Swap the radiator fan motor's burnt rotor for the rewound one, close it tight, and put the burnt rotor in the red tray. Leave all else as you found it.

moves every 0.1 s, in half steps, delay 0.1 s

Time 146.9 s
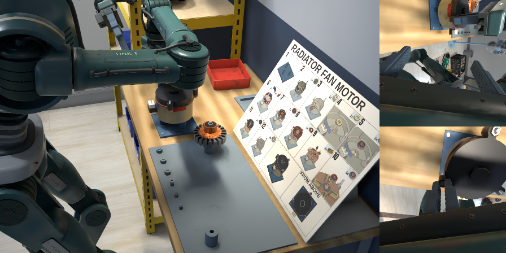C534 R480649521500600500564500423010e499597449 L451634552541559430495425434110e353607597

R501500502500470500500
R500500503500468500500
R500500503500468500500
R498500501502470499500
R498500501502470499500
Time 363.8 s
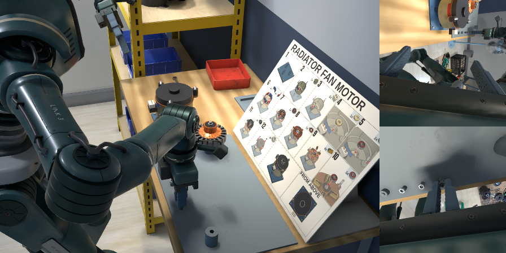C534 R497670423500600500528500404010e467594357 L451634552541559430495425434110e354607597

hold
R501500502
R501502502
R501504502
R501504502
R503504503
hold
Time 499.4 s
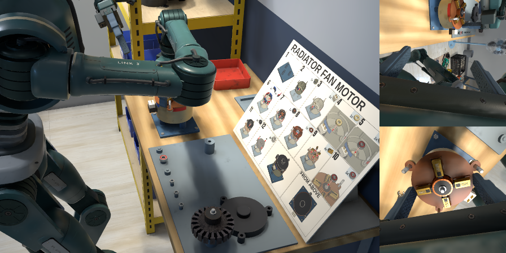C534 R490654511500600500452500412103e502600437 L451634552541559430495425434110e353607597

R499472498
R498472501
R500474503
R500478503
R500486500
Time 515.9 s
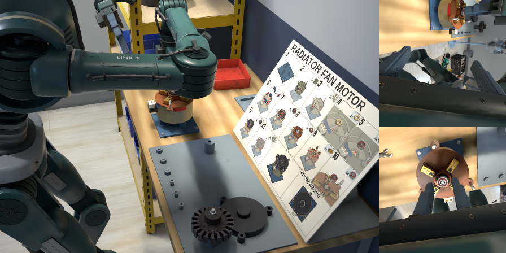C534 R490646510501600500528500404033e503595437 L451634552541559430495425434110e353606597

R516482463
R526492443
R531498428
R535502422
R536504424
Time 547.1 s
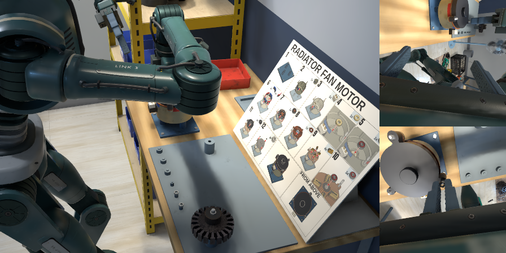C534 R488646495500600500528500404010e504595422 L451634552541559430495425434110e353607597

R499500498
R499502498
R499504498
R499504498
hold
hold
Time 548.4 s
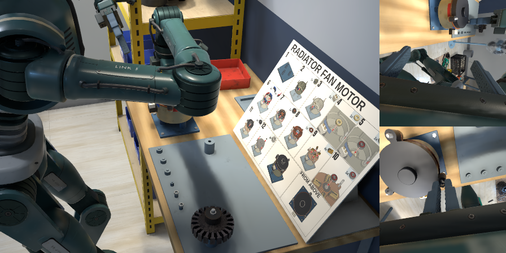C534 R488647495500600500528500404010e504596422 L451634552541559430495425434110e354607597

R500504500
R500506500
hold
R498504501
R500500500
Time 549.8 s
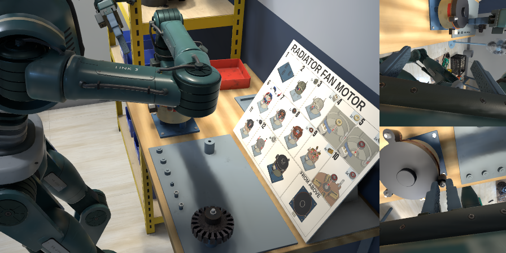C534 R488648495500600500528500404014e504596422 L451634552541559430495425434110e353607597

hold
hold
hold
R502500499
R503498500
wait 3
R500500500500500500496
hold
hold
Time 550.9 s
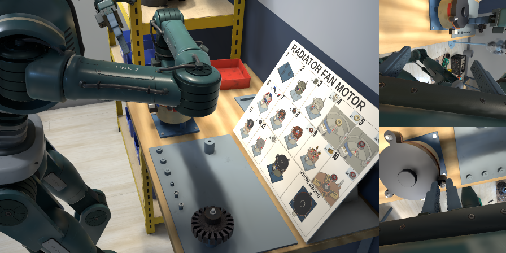C534 R488648495500600500528500404012e504596422 L451634552541559430495425434110e354607597

R500500500500500500497
hold
hold
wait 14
R500500500500508500500
R500500500500520500500
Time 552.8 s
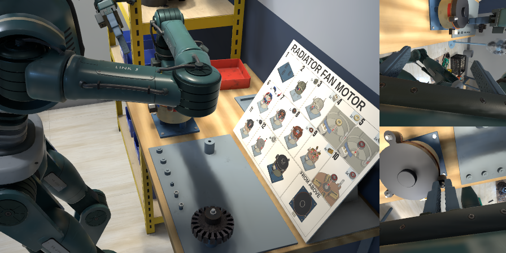C534 R488648495500600500528500404010e504596422 L451634552541559430495425434110e354607597

R500500500500528500500
R500500500500530500500
R500500500500530500500
R498500501500532500500
R498500501500532500500
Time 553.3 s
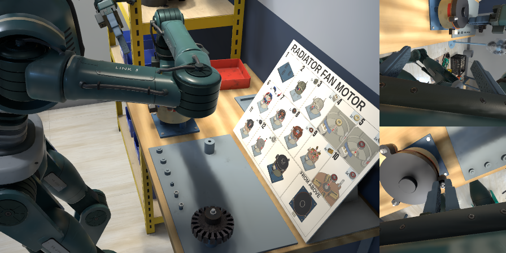C534 R488648495500600500505500400010e504597422 L451634552541559430495425434110e354607597

R498500501500530500500
R500500500500530500500
R500500500500530500500
R500500500500530500500
R500500500500530500500
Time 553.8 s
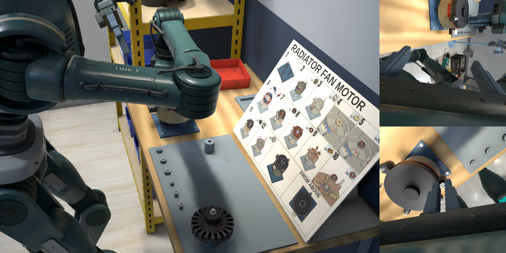C534 R488648495500600500476500403010e504597422 L451634552541559430495425434110e354607597

R501500502502532499500
R501500502502532499500
R501500502500530500500
R500500500500530500500
R500500500500530500500
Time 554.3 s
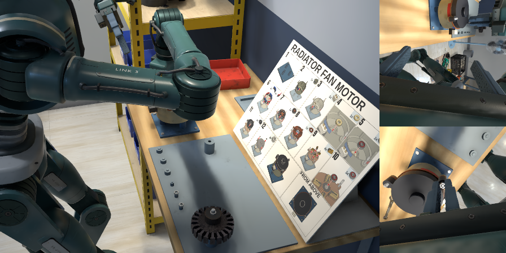C534 R488648495500600500449500414010e504598422 L451634552541559430495425434110e353607597

R500500500500532500500
R500500500500524500500
R500500500500512500500
hold
hold
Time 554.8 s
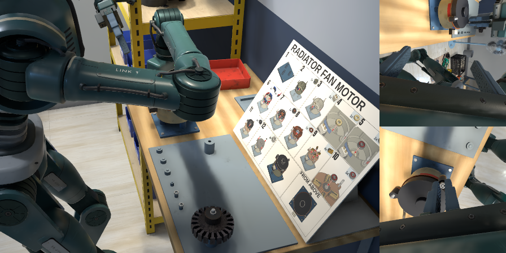C534 R488648495500600500431500428010e504598422 L451634552541559430495425434110e354607597

R500500500500504500500
R500500500500532500500
R500500500500564500500
R500500500500578500500
R500500500500578500500
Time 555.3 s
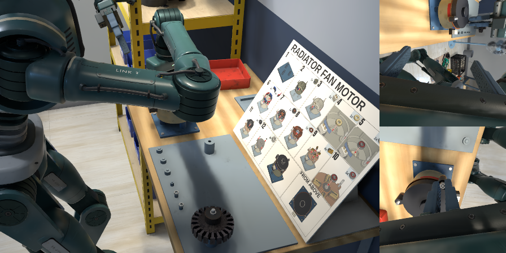C534 R488648495500600500416500446010e503599422 L451634552541559430495425434110e354607597

R500500500502580499500
R500500500502580499500
R500500500500580500500
R498500501500580500500
R498500501500580500500
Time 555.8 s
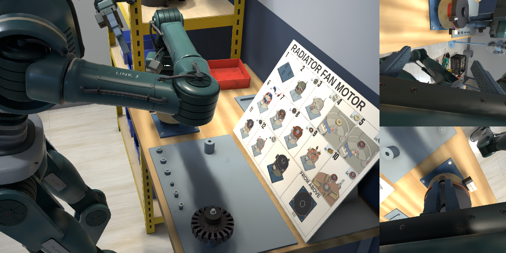C534 R488648495500600500402500517010e503601422 L451634552541559430495425434110e353607597

R498500501500580500500
R500500500500580500500
R500500500500580500500
R500500500500582500500
R500500500500582500500
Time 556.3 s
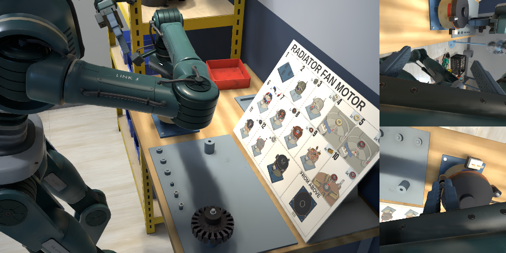C534 R488648495500600500439500580010e503603422 L451634552541559430495425434110e353607597

R500500500500580500500
R500500500500578500500
R500500500500580500500
R500500500500582500500
R500500500500580500500
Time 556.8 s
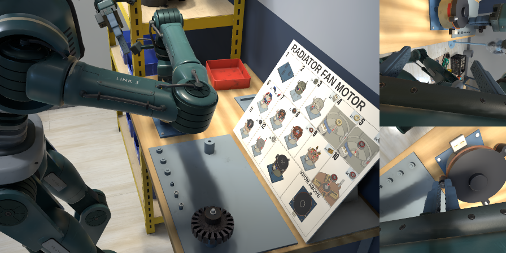C534 R488648496500600500510500599010e502606423 L451634552541559430495425434110e353607597

R500500500500580500500
R500500500500576500500
R500500500500546500500
R500500500500516500500
hold
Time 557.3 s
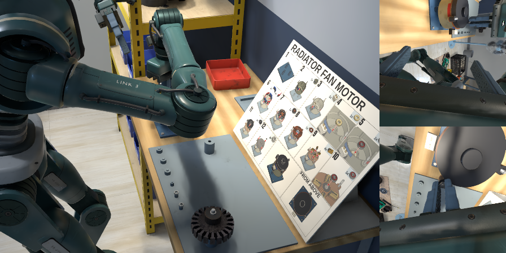C534 R488648496500600500568500573010e501609423 L451634552541559430495425434110e354607597

hold
R500500500500500500508
hold
hold
hold
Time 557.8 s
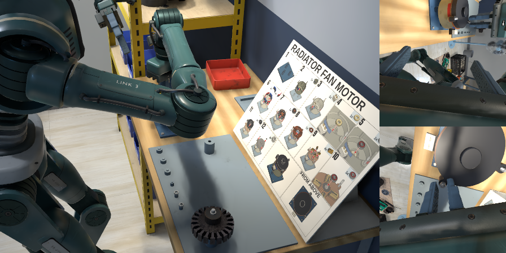C534 R488648496500600500569500572018e501609423 L451634552541559430495425434110e354607597

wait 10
R500500500500486500500
R500500500500462500500
R500500500500444500500
R502500499500438500500
R502500499500438500500
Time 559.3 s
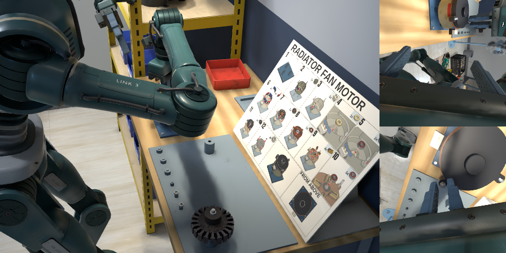C534 R488648496500600500550500587018e502608423 L451634552541559430495425434110e354607597

R500500500500438500500
R500500500500438500500
R500500500500438500500
R500500500500438500500
R500500500500438500500
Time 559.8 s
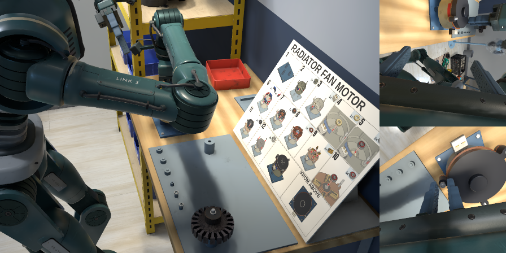C534 R488648496500600500493500600018e502605423 L451634552541559430495425434110e354607597

R500500500500438500500
R502500499500438500500
R502500499500438500500
R500500500500438500500
R498500501500440500500
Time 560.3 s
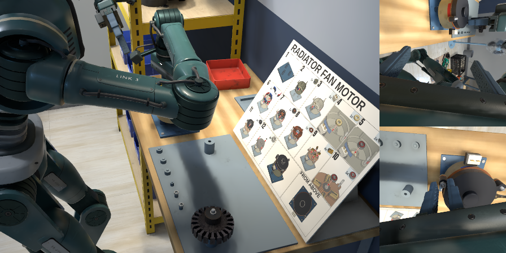C534 R488648495500600500439500580018e503603422 L451634552541559430495425434110e354607597

R498500501500438500500
R500500500500438500500
R500500500501438502500
R500500500501436502500
R500500500500438500500
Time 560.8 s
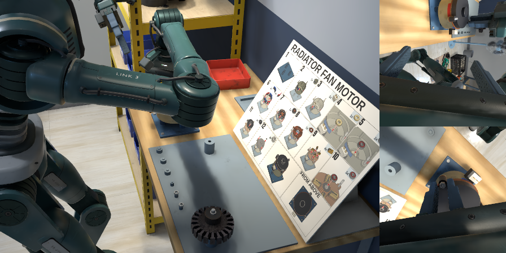C534 R488648496500600500406499534018e503602422 L451634552541559430495425434110e354607597

R500500500500438500500
R500500500500438500500
R500500500500438500500
R500500500500438500500
R501500502500438500500
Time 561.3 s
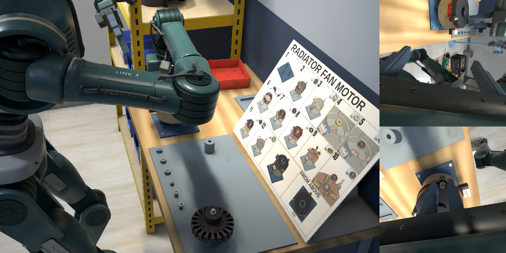C534 R488648495499600500403499477018e503600422 L451634552541559430495425434110e354607597

R500500500500438500500
R500498500500438500500
R500498500500452500500
R500500500500476500500
hold
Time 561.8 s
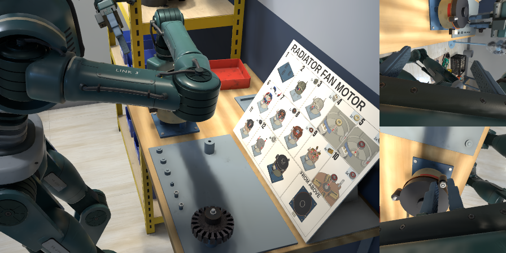C534 R488648495500600500429500430018e504599422 L451634552541559430495425434110e354607597

hold
hold
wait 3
R500500500500500500495
hold
R500500500500500500496
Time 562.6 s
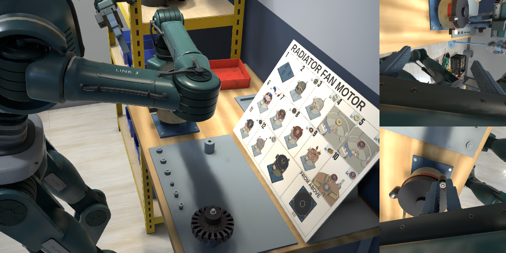C534 R488648495500600500431500428013e504599422 L451634552541559430495425434110e354607597

hold
R500500500500500500497
hold
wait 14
R500500500500518500500
R500500500500550500500
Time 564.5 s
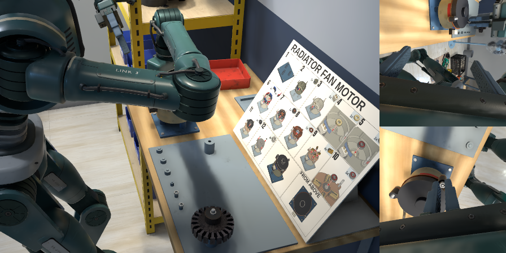C534 R488648495500600500431500428010e504599422 L451634552541559430495425434110e354607597

R500500500500572500500
R500500500500580500500
R500500500500580500500
R500500500500580500500
R500500500500580500500
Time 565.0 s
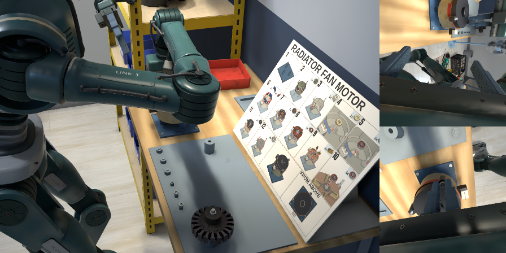C534 R488648495499600500402499481010e503600422 L451634552541559430495425434110e353607597

R500500500500580500500
R500500500500580500500
R500500500500580500500
R500500500500580500500
R500500500500580500500
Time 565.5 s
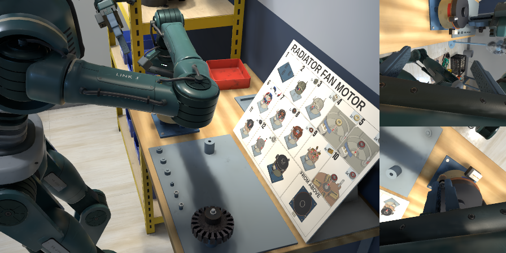C534 R488648496499600500415499552010e503602422 L451634552541559430495425434110e354607597

R500500500500580500500
R500500500500580500500
R499500498500580500500
R499500498500580500500
R499500498500580500500
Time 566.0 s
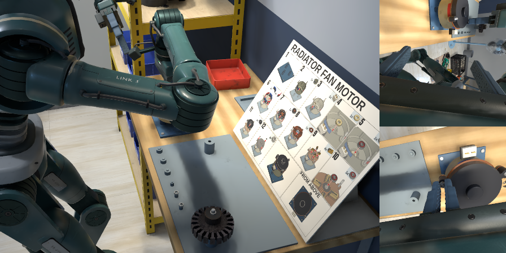C534 R488648496500600501473499596010e502605422 L451634552541559430495425434110e354607597

R500500500500580500500
R500500500498580501500
R500500500498580501500
R500500500500580500500
R500500500500562500500
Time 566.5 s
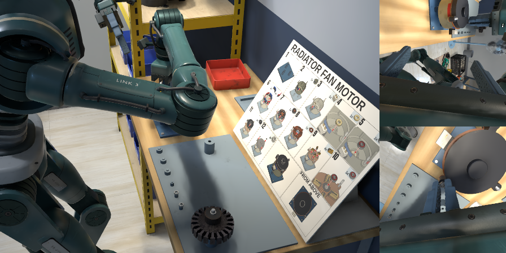C534 R488648496500600500546500589010e502608423 L451634552541559430495425434110e354607597

R500500500500532500500
hold
hold
R500500500500500500507
hold
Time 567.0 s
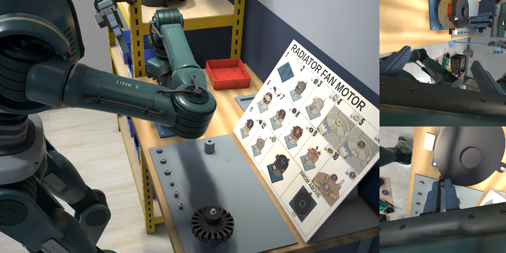C534 R488648496500600500569500572010e501609423 L451634552541559430495425434110e354607597

hold
hold
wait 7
R500500500500486500500
R500500500500462500500
R500500500500444500500
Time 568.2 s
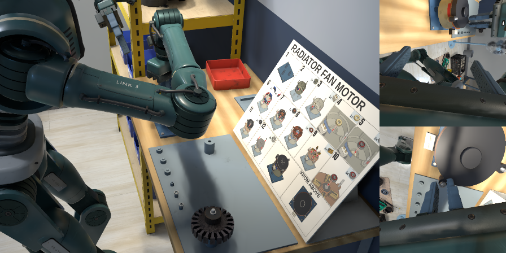C534 R488648496500600500567500575017e501609423 L451634552541559430495425434110e354607597

R500500500500438500500
R500500500500438500500
R500500500500438500500
R500500500500438500500
R500500500500438500500
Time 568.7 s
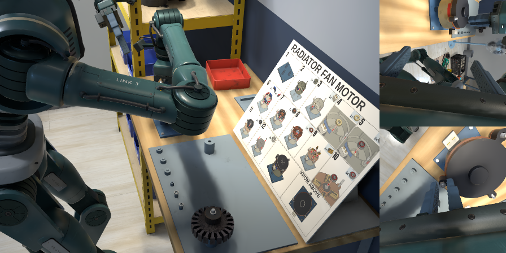C534 R488648496500600500517500599017e502606423 L451634552541559430495425434110e354607597

R500500500500438500500
R502500499500438500500
R502500499500438500500
R500500500500438500500
R500500500500440500500
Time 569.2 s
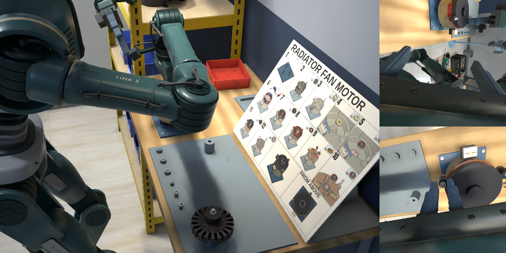C534 R488648495500600500460500592017e503604422 L451634552541559430495425434110e354607597

R500500500500438500500
R500500500500438500500
R500500500500438500500
R500500500500438500500
R500500500500438500500
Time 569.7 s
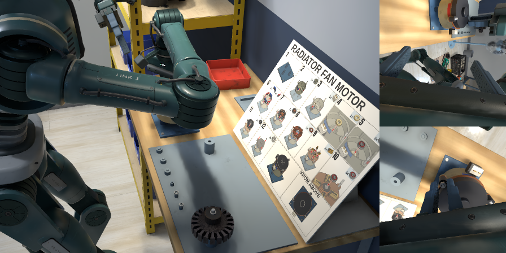C534 R488648495500600500416500555017e503603422 L451634552541559430495425434110e354607597

R500500500501438502500
R500500500501438502500
R500500500500438500500
R498498501500438500500
R498500501500438500500
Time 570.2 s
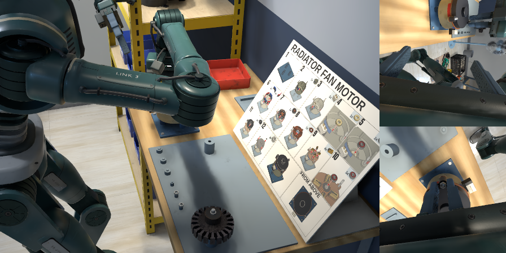C534 R488648495499600500400499500017e503601422 L451634552541559430495425434110e354607597

R500500500500438500500
R500500500500438500500
R500500500500438500500
R500500500500438500500
R500500500500450500500
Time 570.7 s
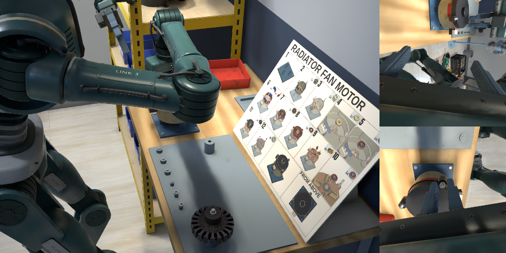C534 R488648495500600500416499445017e503599422 L451634552541559430495425434110e354607597

hold
R500500500500494500500
hold
hold
hold
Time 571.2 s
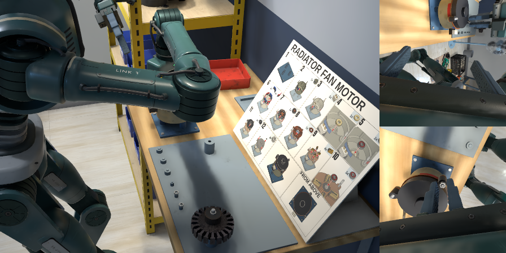C534 R488648495500600500431500428017e504599422 L451634552541559430495425434110e354607597

hold
hold
R500500500500500500495
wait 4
R500500500500500500497
hold
R500500500500500500497
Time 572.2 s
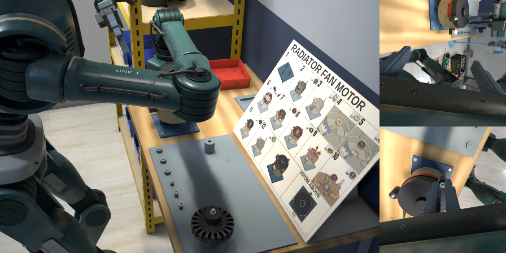C534 R488648495500600500431500428010e504599422 L451634552541559430495425434110e354607597

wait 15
R500500500500518500500
R500500500500550500500
R500500500500572500500
R500500500500580500500
R500500500500580500500
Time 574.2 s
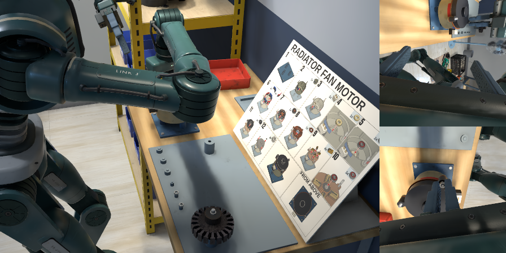C534 R488648495500600500412499453010e503600422 L451634552541559430495425434110e353607597

R500500500500580500500
R500500500500580500500
R500500500500580500500
R500500500500580500500
R500500500500580500500
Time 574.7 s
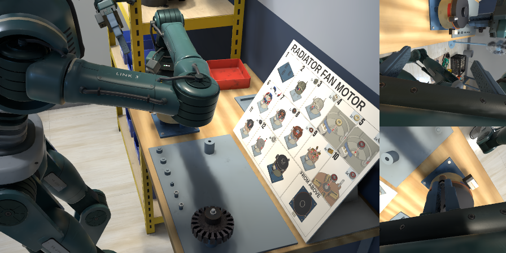C534 R488648496499600500403499526010e503602422 L451634552541559430495425434110e354607597

R500500500500580500500
R500500500500580500500
R500500500500580500500
R500500500500580500500
R500500500500580500500
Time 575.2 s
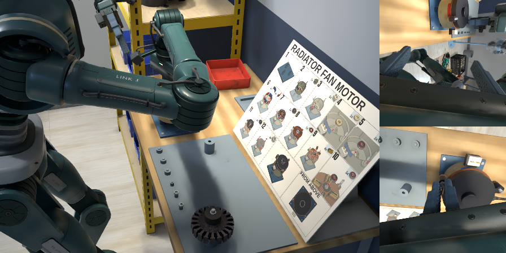C534 R488648496500600501447499585010e503604422 L451634552541559430495425434110e354607597

R500500500500582500500
R500500500500580500500
R500500500500580500500
R500500500500578500500
R500500500500580500500
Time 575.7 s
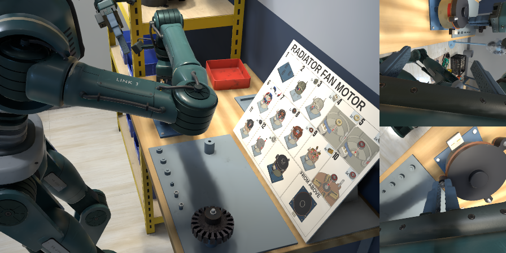C534 R488648496500600501518499598010e502607423 L451634552541559430495425434110e354607597

R500500500500580500500
R500500500500562500500
R500500500500530500500
R500500500500508500500
hold
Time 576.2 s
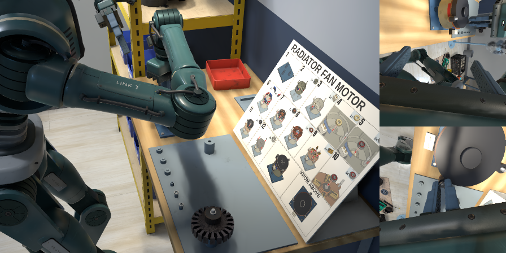C534 R488648496501600501569499572010e501609423 L451634552541559430495425434110e354607597

hold
R500500500500500500508
hold
hold
hold
